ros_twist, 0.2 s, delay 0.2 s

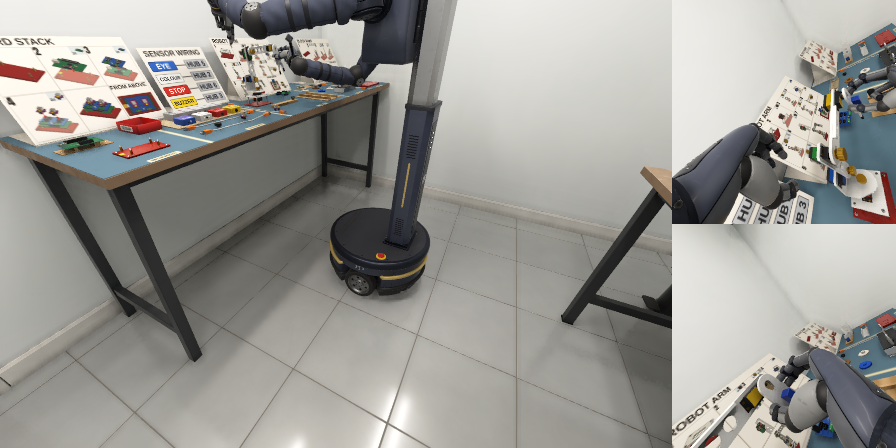R 620 -35 1057, 100 -4 -6, -2 -94 33, 30, tips 15 24 124, 23 68 125, 6 69 125, -10 42 56, -22 42 51. L 703 158 1115, 15 -21 -97, -55 79 -26, 20, tips 15 -23 124, 15 -71 125, 6 -43 74, -10 -40 66, -22 -40 60. Base. Camera -370 1203 1127, 39 -73 -55, -88 -48 2

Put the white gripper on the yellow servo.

right_twist: {linear: {x: 0.005, y: 0.002, z: -0.001}, angular: {x: 0.00, y: 0.00, z: 0.00}}
right_gripper: {position: 0.016}
right_thumb: {thumb_x: 0.000, thumb_y: 0.000, thumb_z: 0.000}
right_index: {index_x: 0.000, index_y: 0.000, index_z: 0.000}
right_middle: {middle_x: 0.000, middle_y: 0.000, middle_z: 0.000}
right_ring: {ring_x: 0.000, ring_y: 0.000, ring_z: 0.000}
right_little: {little_x: 0.000, little_y: 0.000, little_z: 0.000}
left_twist: {linear: {x: 0.000, y: 0.000, z: 0.000}, angular: {x: 0.00, y: 0.00, z: 0.00}}
left_gripper: {position: 0.019}
left_thumb: {thumb_x: 0.000, thumb_y: 0.000, thumb_z: 0.000}
left_index: {index_x: 0.000, index_y: 0.000, index_z: 0.000}
left_middle: {middle_x: 0.000, middle_y: 0.000, middle_z: 0.000}
left_ring: {ring_x: 0.000, ring_y: 0.000, ring_z: 0.000}
left_little: {little_x: 0.000, little_y: 0.000, little_z: 0.000}
cmd_vel: {linear: {x: 0.000, y: 0.000}, angular: {z: 0.00}}
